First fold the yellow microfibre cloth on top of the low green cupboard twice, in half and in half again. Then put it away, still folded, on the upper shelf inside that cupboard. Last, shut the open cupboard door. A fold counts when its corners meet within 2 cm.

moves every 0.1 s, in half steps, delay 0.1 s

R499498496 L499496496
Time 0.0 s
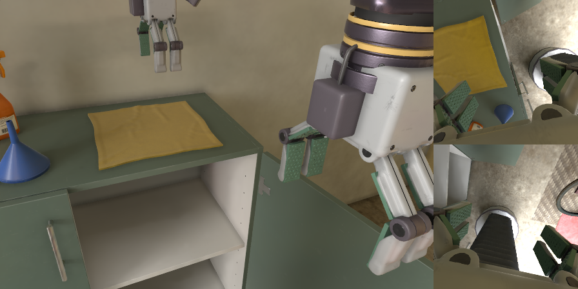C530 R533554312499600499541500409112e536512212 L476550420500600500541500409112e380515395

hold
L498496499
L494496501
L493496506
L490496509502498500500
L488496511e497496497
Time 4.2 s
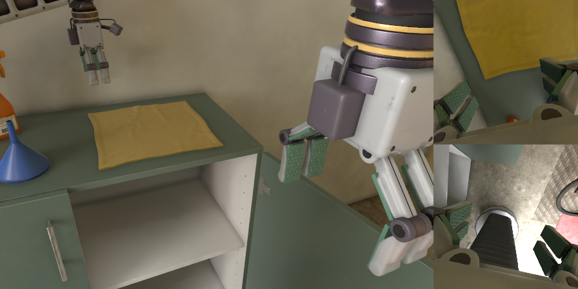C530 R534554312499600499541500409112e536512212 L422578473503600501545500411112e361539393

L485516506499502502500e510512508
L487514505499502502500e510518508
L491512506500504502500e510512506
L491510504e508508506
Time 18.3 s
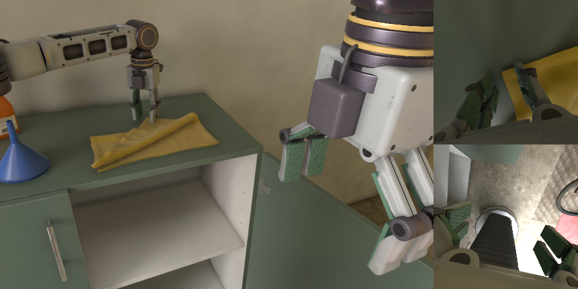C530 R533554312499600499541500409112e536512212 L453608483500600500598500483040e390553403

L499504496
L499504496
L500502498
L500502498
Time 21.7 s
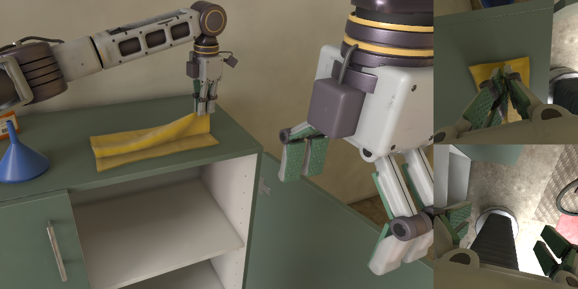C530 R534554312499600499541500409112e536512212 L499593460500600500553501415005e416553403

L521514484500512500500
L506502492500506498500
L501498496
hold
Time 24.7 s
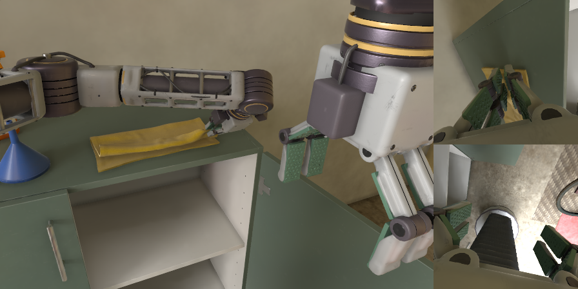C530 R533554312499600499541500409112e536512212 L506603452467570563533571438014e426558401

hold
hold
hold
L500492494
L503482489
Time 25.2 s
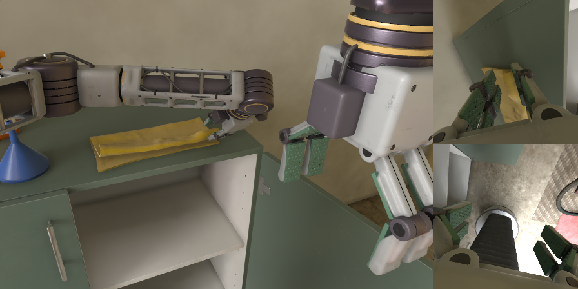C530 R533554312499600499541500409112e536512212 L506603452467570563533571438030e426558401

L505468480500498498520
L505454472499496496500
L499456471498488492500
L485472483495478487500
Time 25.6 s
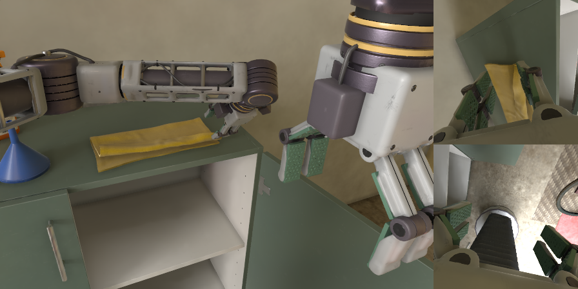C530 R533554312499600499541500409112e536512212 L507596447467572561537569438050e426556401

L471488493494470485500
L465496499494468483500
L467496498496468483500
L468496496496466483500
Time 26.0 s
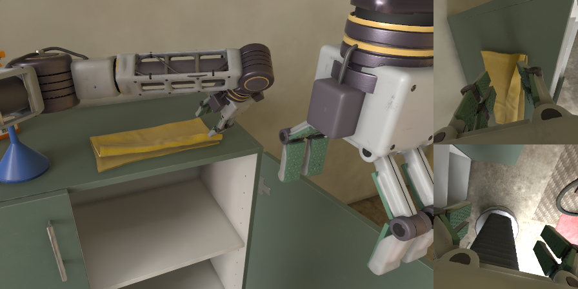C530 R533554312499600499541500409112e536512212 L502595447464578551556562445050e424557402

L468496496494468483500
L467494498493468481500
L467496498493468481500
L468496498494468483500e480498503
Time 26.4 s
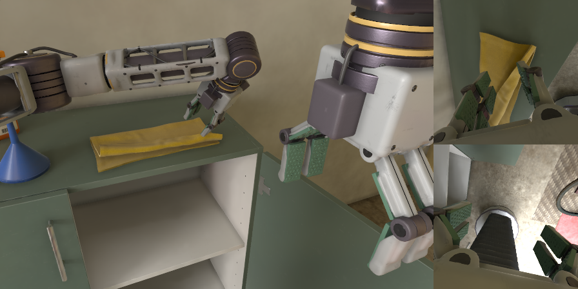C530 R533554312499600499541500409112e536512212 L494595446465586537578549461050e417557403

L468496498494468483500e478494503
L468494498494468483500
L468496496494468483500
L468496496494468483500
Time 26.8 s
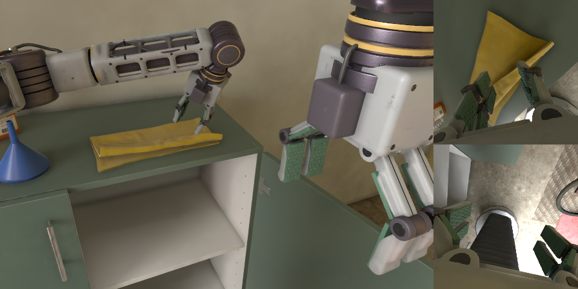C530 R533554312499600499541500409112e536512212 L489594446468591526589538477050e412556404

L468496498495468481500
L468496498495468481500
L468494498494468483500
L468494498494468483500
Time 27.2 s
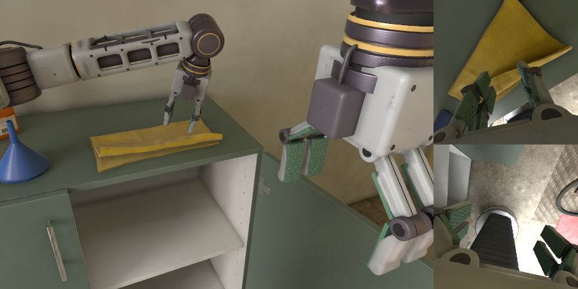C530 R533554312499600499541500409112e536512212 L481594446477596515597524501050e401556404

L468496498493468481500
L468496498493468481500
L468494496494468483500
L468494498494468483500
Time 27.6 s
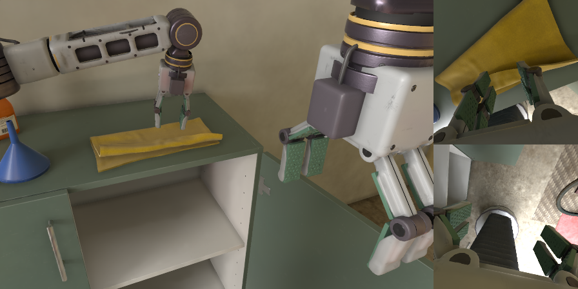C530 R533554312499600499541500409112e536512212 L475594446486599507597512521050e393554403

L468496498494468483500
L473496499494472483500
L479496497495478487500
L485494498498486492500
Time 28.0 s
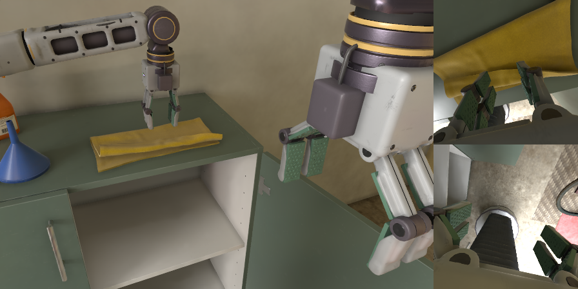C530 R533554312499600499541500409112e536512212 L469594446498600500590501543050e381549401

L491496498499492496500
hold
hold
hold
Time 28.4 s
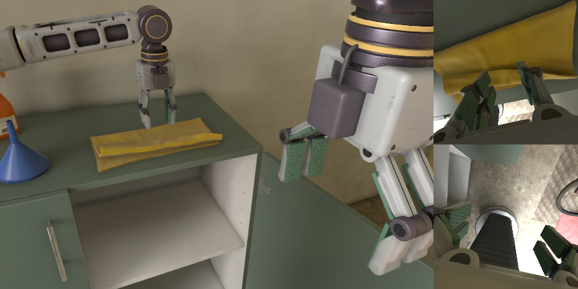C530 R534554312499600499541500409112e536512212 L468594446500600500589500546050e379548401

L485498500500500500510
L470502503
L447508511
L430514516
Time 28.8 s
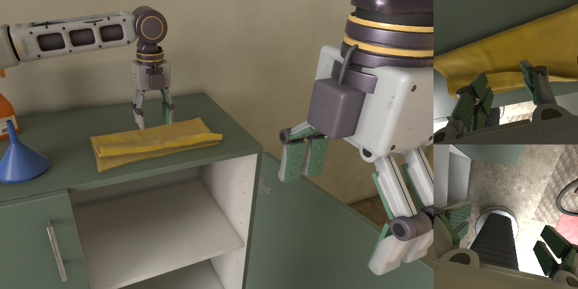C530 R534554312499600499541500409112e536512212 L462595448500600500589500546060e374546399

L422516518
L425522515
L451532508
L478540502
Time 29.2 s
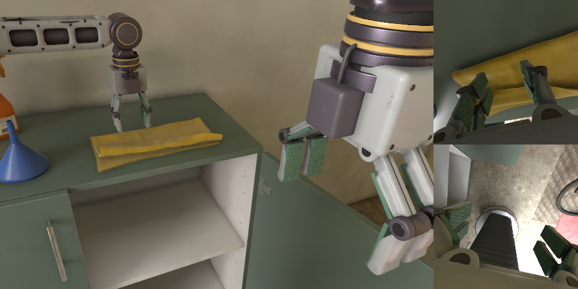C530 R533554312499600499541500409112e536512212 L449600451500600500589500546060e366540395

L501534487
L510522475
L516508465e500512502
L516498459e502508501
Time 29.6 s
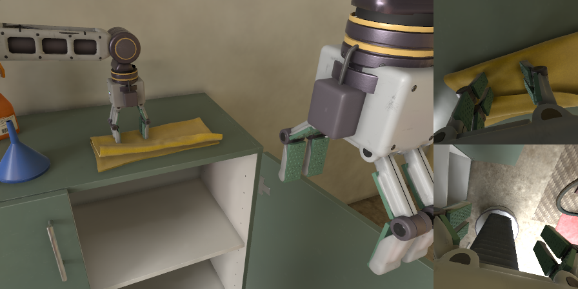C530 R534554312499600499541500409112e536512212 L449607448500600500589500546060e364539394

L520494456e502504501
L518496456
L520496458
L521496460
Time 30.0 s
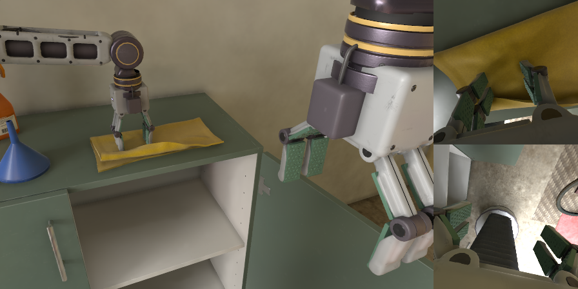C530 R533554312499600499541500409112e536512212 L453607440500600501589500546060e364540394

L520494458
L520488456
L520480458
L519468462
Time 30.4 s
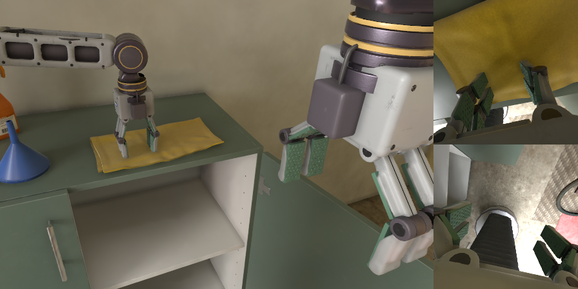C530 R533554312499600499541500409112e536512212 L458606431500600500589500546060e364540394

L511450477
L506438499
L513448534
L524468562
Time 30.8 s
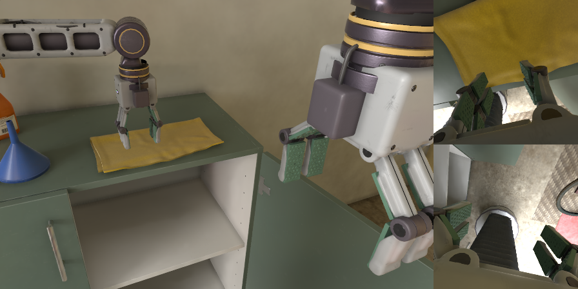C530 R533554311499600499541500409112e536512212 L461595430500600500589500546060e366541396

L529486573
L527496565
L520498547
L510496524
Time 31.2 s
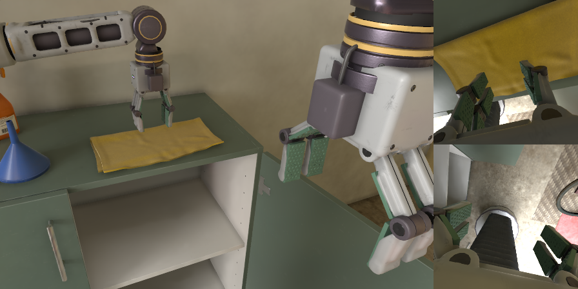C530 R534554312499600499541500409112e536512212 L466593443500600499589501546060e375546399

L502496510
L500496502
hold
hold
hold
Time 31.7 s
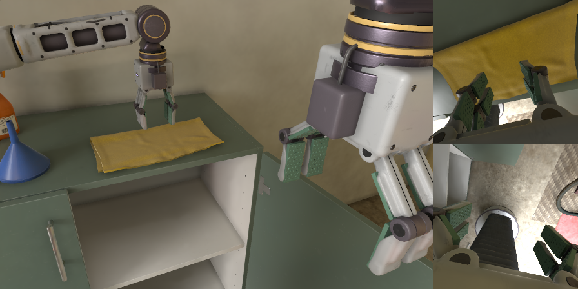C530 R533554312499600499541500409112e536512212 L467593446500600500589500546060e378548400

hold
L487498491500500500476
L474500486
L453504477
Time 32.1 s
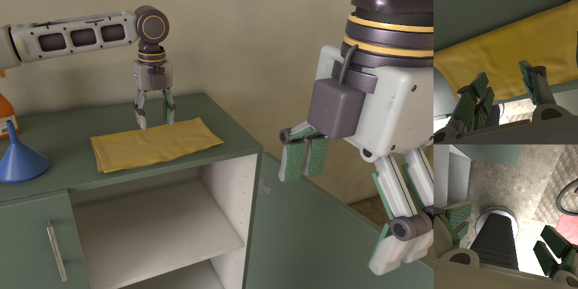C530 R534554312499600499541500409112e536512212 L465594445500600500589500546043e375547399

L436508467
L422512460
L419512458e428460458
L429516462
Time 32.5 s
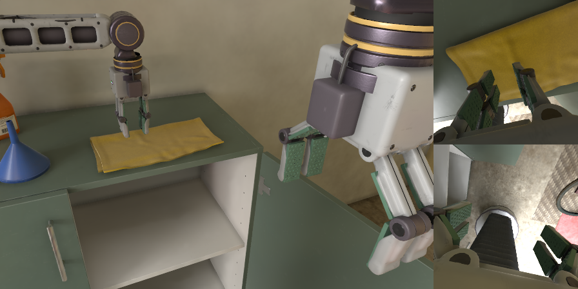C530 R533554312499600499541500409112e536512212 L450597437500600501589500546036e360537392

L440518468
L452526475
L466530482
L478524487500500498500
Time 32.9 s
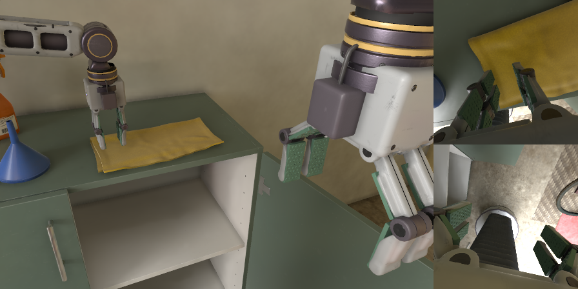C530 R533554312499600499541500409112e536512212 L441602432500600500589500546036e352532386

L485514491
L493504496
hold
hold
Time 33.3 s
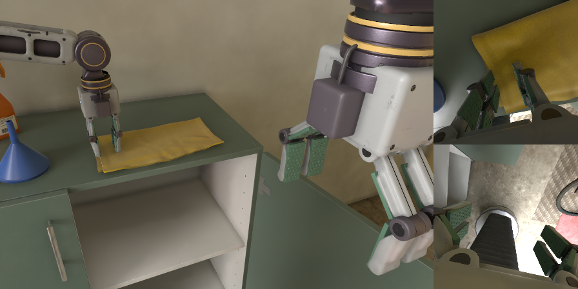C530 R533554312499600499541500409112e536512212 L438605431501600500589499546036e350531384

hold
L501502498
L506510500
L507512502
L502506501
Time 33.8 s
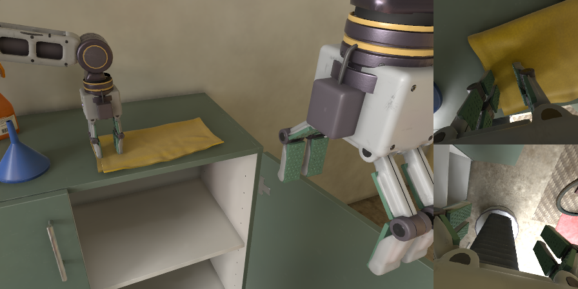C530 R533554312499600499541500409112e536512212 L439607432501600500589499546036e351531384

L500504498
hold
L500502498500500500490
hold
L502502500500500500490
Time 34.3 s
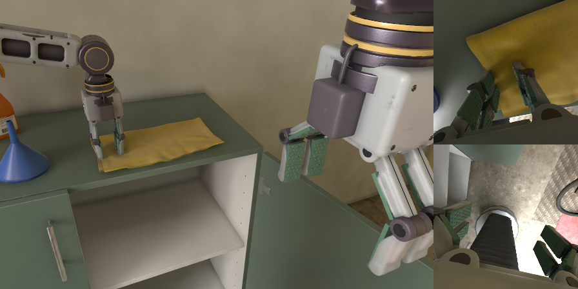C530 R533554312499600499541500409112e536512212 L440608432501600500589499546032e352532385

L502502500500500500490
L502502500500500500490
L501502498500500502491
L501502498500500502492
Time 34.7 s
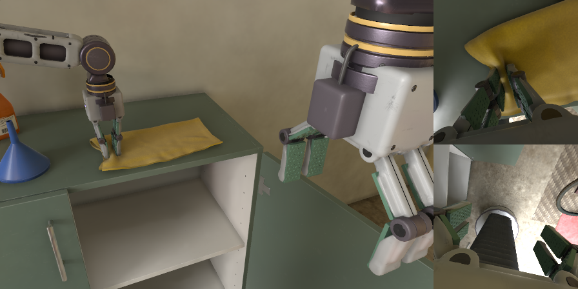C530 R533554312499600499541500409112e536512212 L440608432501600500589499546016e352532386

L502502500500500500494
L502502500500500500495
L500502498500500500495
L500500498500500500495
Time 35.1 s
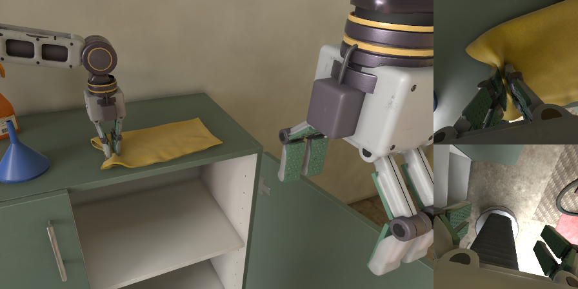C530 R533554312499600499541500409112e536512212 L441608433500600500589500546009e353532386

L500500498500500500495
hold
hold
hold
L499502496
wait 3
L504486501
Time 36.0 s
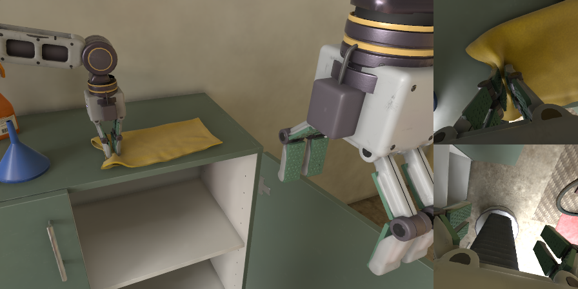C530 R533554312499600499541500409112e536512212 L441608433500600500589500546009e353532386

L511474503
L521458509
L530444513
L540436519
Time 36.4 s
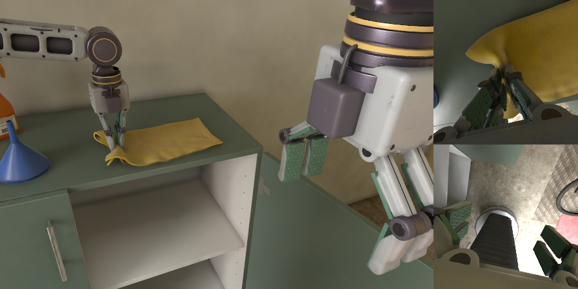C530 R533554312499600499541500409112e536512212 L445600435500600500589500546009e356534388

L547438521
L552442526500500500500
L558448527
L563458529
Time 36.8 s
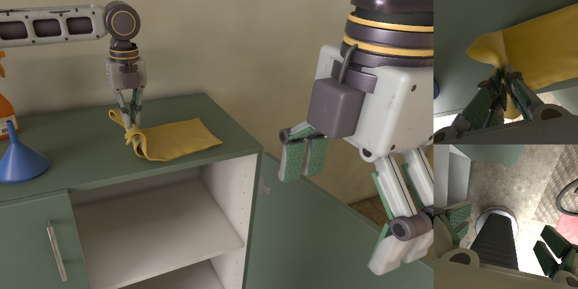C530 R533554312499600499541500409112e536512212 L454590440500600499589500546009e363539394

L568468532
L568480534
L570492532
L565508529
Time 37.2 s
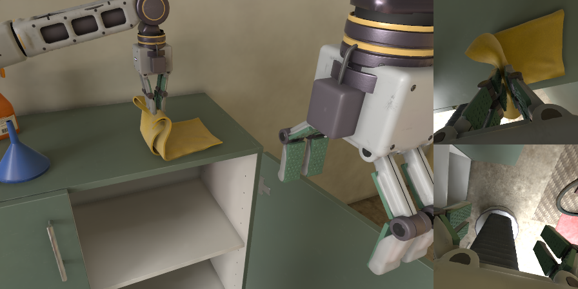C530 R534554312499600499541500409112e536512212 L471585448500600498588500547009e384550402

L558522527
L547530523
L535532518
L523526511
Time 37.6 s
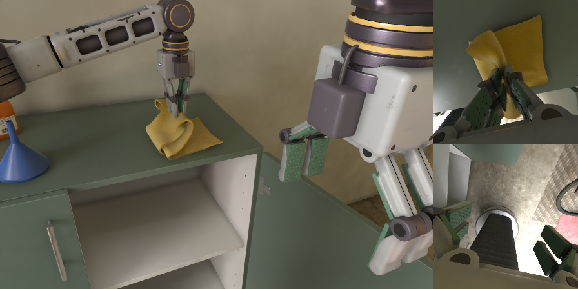C530 R534554312499600499541500409112e536512212 L480590453500600498588501547009e395555404

L514516505
hold
L500498498
hold
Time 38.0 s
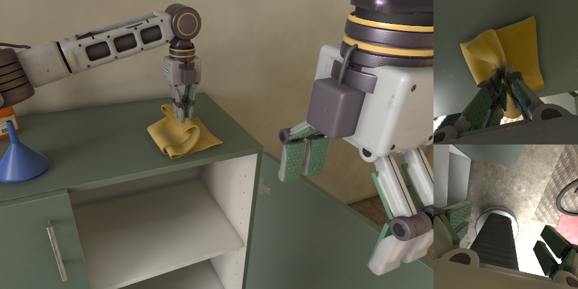C530 R533554312499600499541500409112e536512212 L483594455500600499589500547009e399557404

hold
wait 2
L504500501502500501500
L509506504
L516512506e525502500
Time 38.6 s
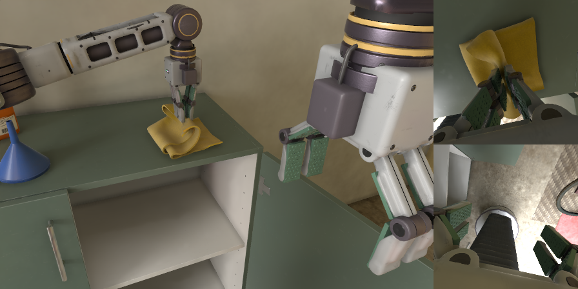C530 R533554312499600499541500409112e536512212 L484595456500600500588500547009e401558404

L518516508502502500500
L516518506
L511520503
L506516500
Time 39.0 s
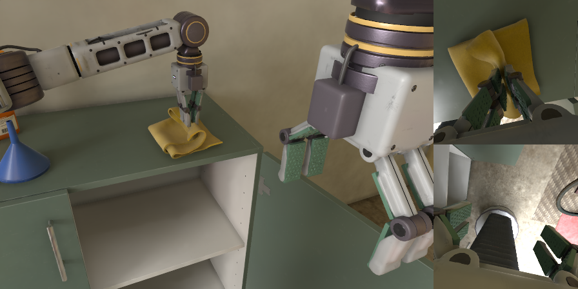C530 R534554312499600499541500409112e536512212 L488600458500600500589500546009e404558404

L502508500
hold
L500498498
hold
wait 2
